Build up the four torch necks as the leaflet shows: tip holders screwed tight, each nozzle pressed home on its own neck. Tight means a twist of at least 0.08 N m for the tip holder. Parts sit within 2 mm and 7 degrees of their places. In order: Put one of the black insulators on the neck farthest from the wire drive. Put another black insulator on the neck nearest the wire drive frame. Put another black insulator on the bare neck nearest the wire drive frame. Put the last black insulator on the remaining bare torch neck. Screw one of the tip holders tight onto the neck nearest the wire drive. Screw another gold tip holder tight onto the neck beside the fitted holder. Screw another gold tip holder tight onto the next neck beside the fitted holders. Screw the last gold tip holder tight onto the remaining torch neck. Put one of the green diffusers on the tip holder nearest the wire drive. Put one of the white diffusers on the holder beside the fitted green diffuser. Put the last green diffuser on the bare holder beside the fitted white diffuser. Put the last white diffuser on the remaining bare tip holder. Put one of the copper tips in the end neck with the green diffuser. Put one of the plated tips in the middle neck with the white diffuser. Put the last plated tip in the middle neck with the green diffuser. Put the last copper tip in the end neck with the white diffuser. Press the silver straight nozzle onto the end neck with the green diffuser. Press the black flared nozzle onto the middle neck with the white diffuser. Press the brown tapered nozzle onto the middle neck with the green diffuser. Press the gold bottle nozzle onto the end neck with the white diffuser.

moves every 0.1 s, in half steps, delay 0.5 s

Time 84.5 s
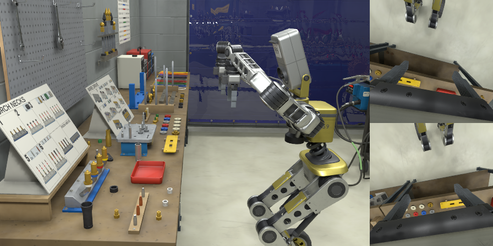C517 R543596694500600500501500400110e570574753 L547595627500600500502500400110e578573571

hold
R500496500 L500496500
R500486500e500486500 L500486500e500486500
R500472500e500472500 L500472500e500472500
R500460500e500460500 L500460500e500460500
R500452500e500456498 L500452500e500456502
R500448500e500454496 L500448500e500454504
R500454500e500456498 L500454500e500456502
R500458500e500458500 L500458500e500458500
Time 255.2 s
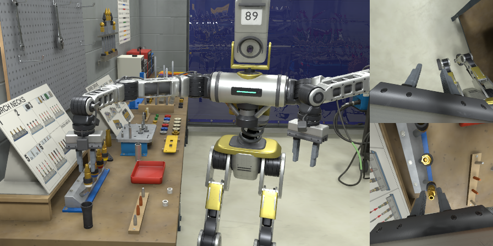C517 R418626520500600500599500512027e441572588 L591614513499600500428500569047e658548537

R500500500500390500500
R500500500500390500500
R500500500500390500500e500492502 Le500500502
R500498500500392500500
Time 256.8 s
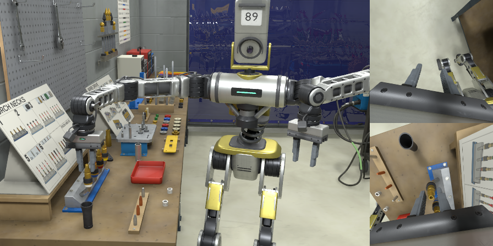C517 R418626520500600499401500484027e441572589 L591614513499600500428500569047e658548537

R500500500500390500500
R500500500500390500500
R500500500500390500500
R500500500500398502500e500492500
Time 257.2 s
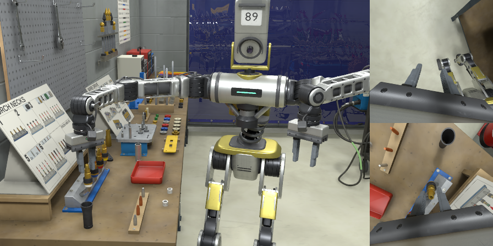C517 R418626520501600499443500418027e441573589 L591614513499600500428500569047e658548537

R500500500500436502500
R500500500500476500500
hold
R500500500500500500473
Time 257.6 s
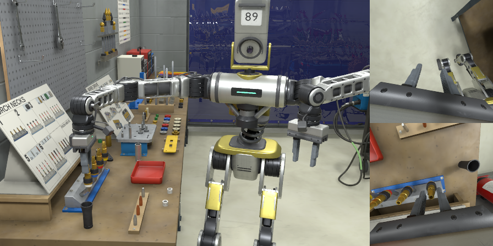C517 R418626520501600500520500402027e441573589 L591614513499600500428500569047e658548537

hold
hold
R500500500
R500500500500508500500
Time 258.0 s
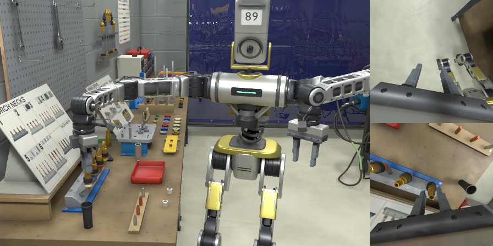C517 R418626520500600500556500417027e441572589 L591614513499600500428500569047e658548537

R500500500500546500500
R500500500500586500500
R500500500500604500500
R500500500500608500500
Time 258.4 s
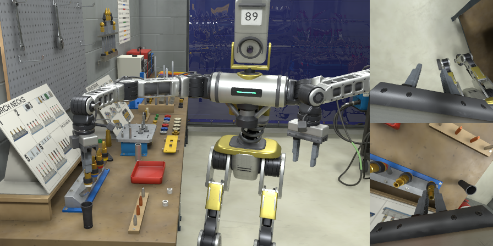C517 R418626520500600500556500417015e441572589 L591614513499600500428500569047e658548537

R500500500500610500500
R500500500500610500500
R500500500500610500500
R500500500500610500500
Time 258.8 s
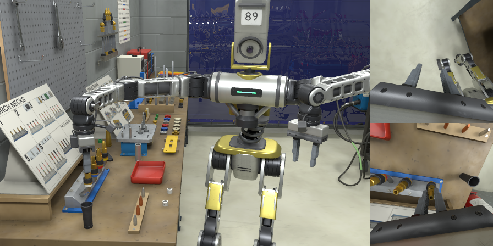C517 R418626520500600500517500402015e441572589 L591614513499600500428500569047e658548537

R500500500500610500500
R500500500500610500500
R500500500500610500500
R500502500498610500500
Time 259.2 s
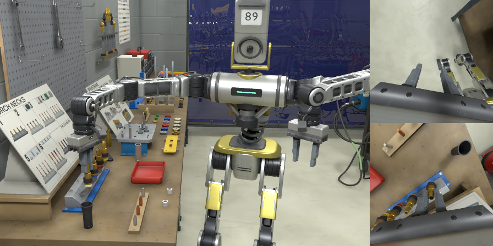C517 R418626520500600500441500419015e441572589 L591614513499600500428500569047e658548537

R500500500498610500500e498494500
R500500500500610500500
R500502500500610500500
R500502500500608500500
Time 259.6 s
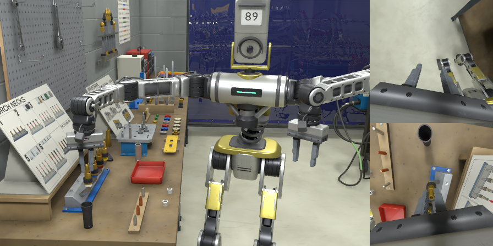C517 R418626520500600500401500487015e441573588 L591614513499600500428500569047e658548537

R500500500500608500500
R500500500500610500500
R500500500500610500500
R500500500500610500500
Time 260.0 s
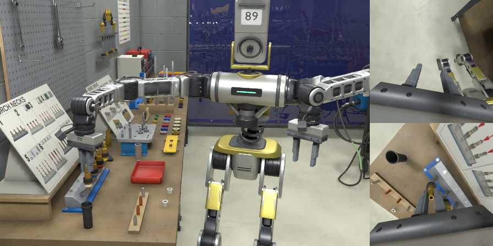C517 R418626520500600499416500554015e441572589 L591614513499600500428500569047e658548537

R500500500500610500500
R500502500500610500500
R500502500500610500500e500494502 Le500500502
R500502500500610500500
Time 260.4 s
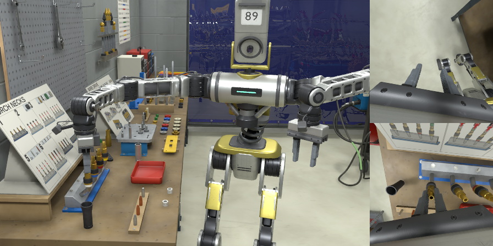C517 R418626520499600500491500600015e441572589 L591614513499600500428500569047e658548537

R500502500500610500500
R500502500500602500500
R500502500500564500500
R500502500500524500500
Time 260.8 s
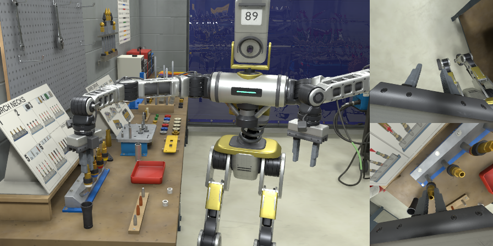C517 R418626520499600500565500576015e441572588 L591614513499600500428500569047e658548537

hold
hold
R500502500500500500514
R500502500500500500512
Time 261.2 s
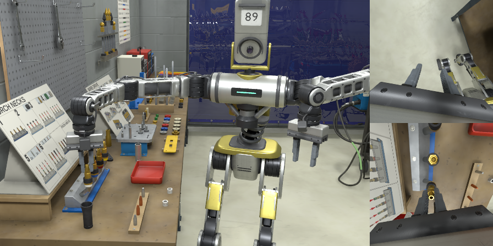C517 R418626520500600501599500511015e441572588 L591614513499600500428500569047e658548537

R500500500
hold
R500498500498492500500
R500498500500454500500
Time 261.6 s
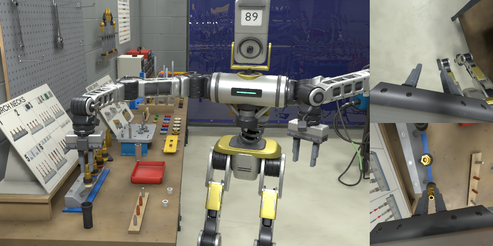C517 R418626520500600501600500506018e441572588 L591614513499600500428500569047e658548537

R500500500500414500500
R500500498500396500500
R500500500500392500500
R500500500500390500500
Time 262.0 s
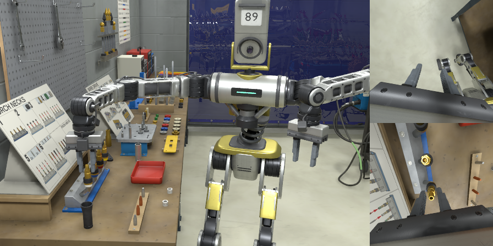C517 R418626520500600501600500507027e441572589 L591614513499600500428500569047e658548537

R500502500500390500500
R498502500500390500500
R500500500500390500500
R500500500500390500500
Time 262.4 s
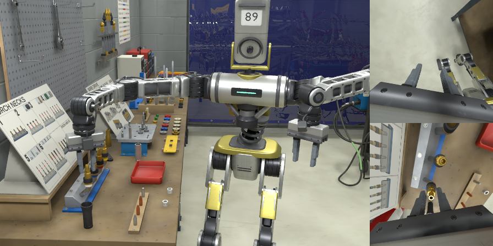C517 R418626520500600500578500563027e441572588 L591614513499600500428500569047e658548537

R500500500500390502500
R500500500500390500500
R500500500500392500500e500496500
R500500500500392500500
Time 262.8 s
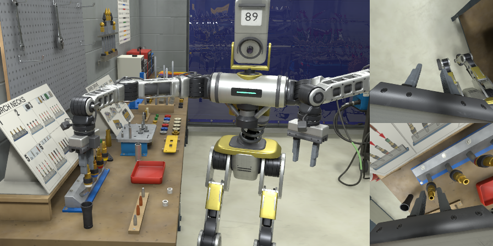C517 R417626520500600500508500600027e441573588 L591614513499600500428500569047e658548537

R500500500500390500500
R500500500500390500500
R500500500500390500500
R500500500500390500500
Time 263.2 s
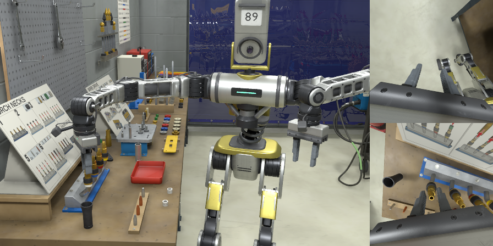C517 R418626520500600500434500575027e441573588 L591614513499600500428500569047e658548537

R500500500500390500500
R500500500500390500500
R500500500500392500500
R500500500500392500500
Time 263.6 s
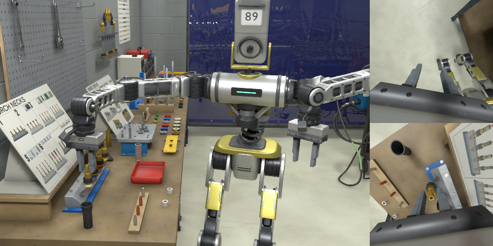C517 R418626520500600500400500504027e441573588 L591614513499600500428500569047e658547537

R500500500500390500500
R500500500500390500500
R500500500500390500500e500492500 Le500500500
R500500500500390500500
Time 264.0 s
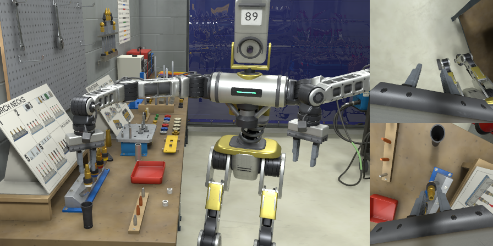C517 R418626520500600500428500431027e441573589 L591614513499600500428500569047e658547537

R500498500500398500500
R500500502502436500500
R498500502500476500500
R500500500500496500500
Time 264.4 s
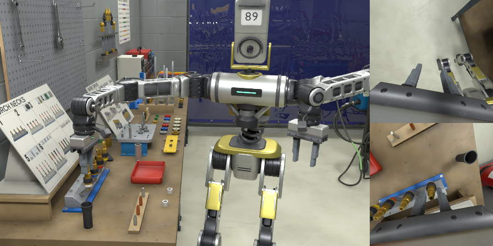C517 R418626520500600500500500400027e441573589 L591614513499600500428500569047e658547537

R500500500500500500473
hold
hold
hold
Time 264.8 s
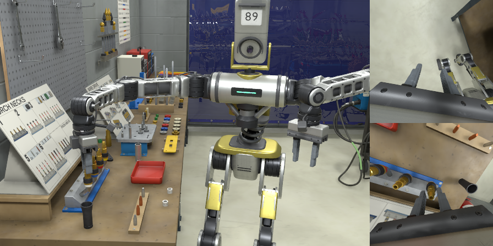C517 R418626520500600500555500417027e441572589 L591614513499600500428500569047e658547537

R500500500500508500500
R500500500500544500500
R500500500500582500500
R500502500500602500500
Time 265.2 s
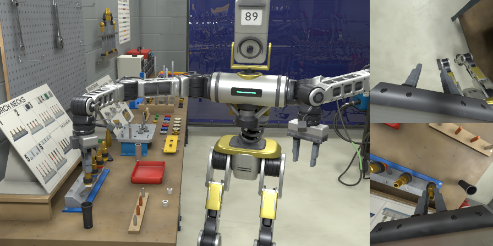C517 R418626520500600500556500417015e441572589 L591614513499600500428500569047e658547537

R500502500500606500500
R500502500500606500500
R500502500500606500500
R500500500500606500500
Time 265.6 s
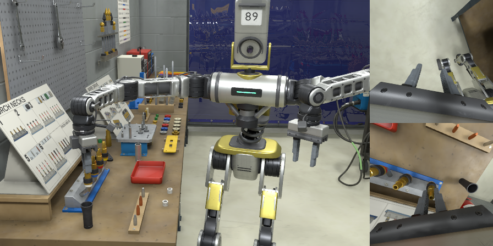C517 R418626520500600500537500407015e441572589 L591614513499600500428500569047e658547537

R500500500500606500500
R500500500500606500500
R500500500500606500500
R500500500500606500500
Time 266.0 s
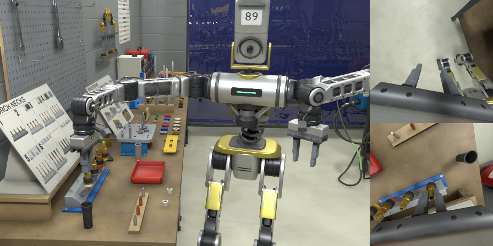C517 R418626520500600500461500408015e441573589 L591614513499600500428500569047e658547537

R500500500500606500500e500494502 Le500500500
R500500500500606500500
R500500500500606500500
R500502500500606500500
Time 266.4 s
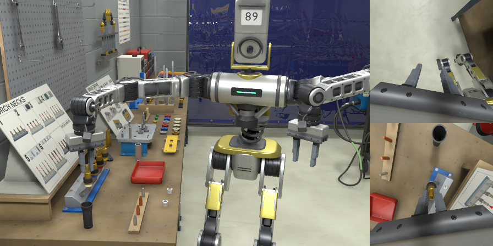C517 R418626520500600500408500462015e441573588 L591614513499600500428500569047e658547537

R500502500500606500500
R500502500500606500500
R500502500500606500500
R500502500500606500500
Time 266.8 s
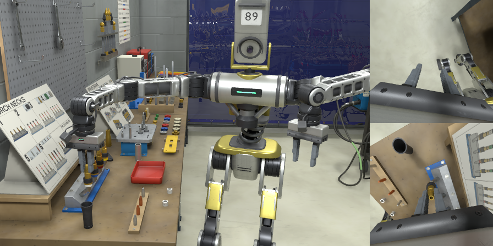C517 R418626520500600500407500538015e441572588 L591614513499600500428500569047e658547537

R500502500500606500500
R500502500500606500500
R500502500500606500500
R500502500500606500500e500494500
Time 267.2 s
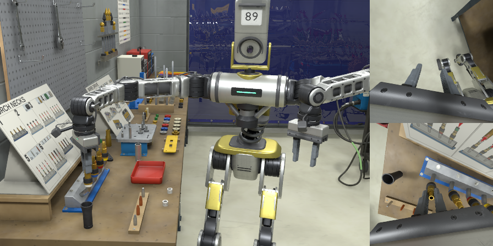C517 R418626520500600500461500592015e441572588 L591614513499600500428500569047e658547537

R500500500500606500500 Le502506498
R500500500500608500500
R500500500500600500500
R500500500500564500500
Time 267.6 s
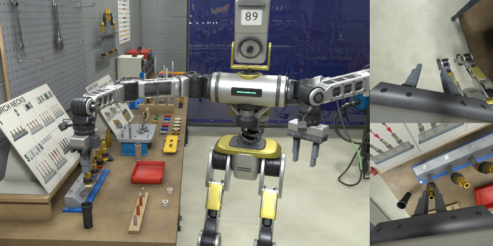C517 R418626520500600500537500593015e441573588 L591614513499600500428500569047e658547537

hold
R500500500500508500500
hold
hold
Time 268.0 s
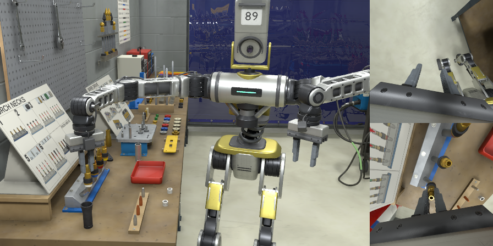C517 R418626520500600500591500541015e441572589 L591614513500600500428500569047e658548537

R500500500500502500517
hold
hold
hold
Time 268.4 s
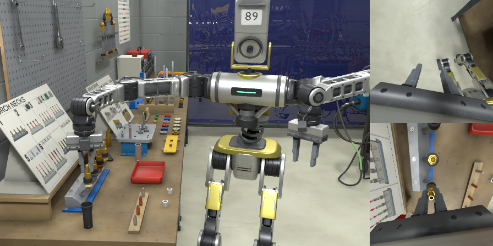C517 R418626520500600500597500524017e441572589 L591614513499600500428500569047e658548537

R500498500
R500480500
R500458502500502500500
R497434520504508500500
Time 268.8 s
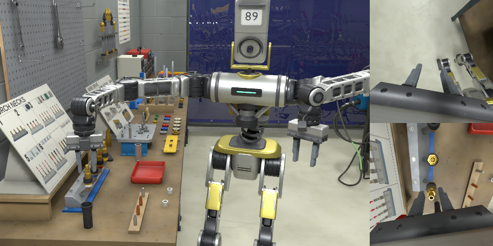C517 R418626520500600500597500523034e441572589 L591614513499600500428500569047e658548537

R493422544506514500500
R487446575508516501500
R482480601508516501500
R479504613510518501500
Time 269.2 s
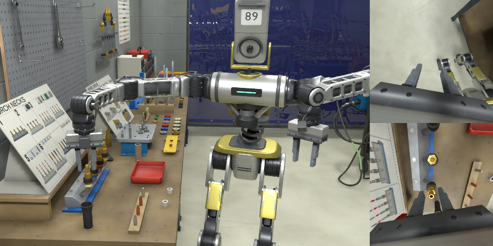C517 R418622520500600500597500522034e441571589 L591614513499600500428500569047e658548537

R481514613510518501500
R483518613510516501500
R481518613508516499500
R483518613508518499500
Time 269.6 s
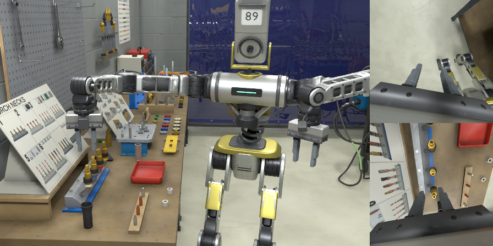C517 R415611535499600505599500512034e436567600 L591614513499600500428500569047e658548537

R483518611510518499500
R483516611510516499500
R483516611508516499500
R483516613508516499500
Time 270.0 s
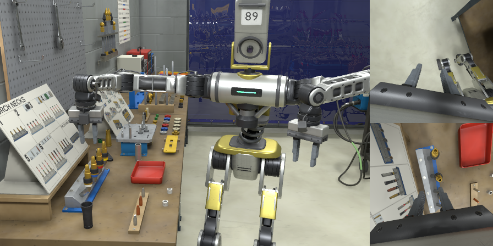C517 R411614559500599511600501499034e433570621 L591614513499600500428500569047e658548537

R483514613508516497500e521518572 Le498500500
R483514611508518497500e524522564
R485514611508518499500
R485514613510516499500e528502560
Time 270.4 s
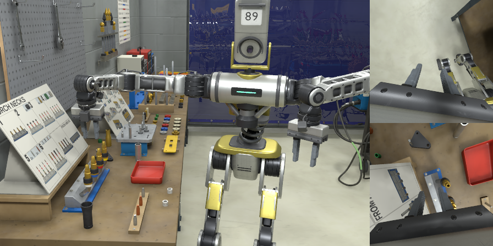C517 R407617580502599517599500488034e434573634 L591614513499600500428500569047e658548537

R483514613508516497500e529484556
R483516611508518497500e529468550 Le498498500
R483516611508518497500e529460542
R483514609508516497500e524458532
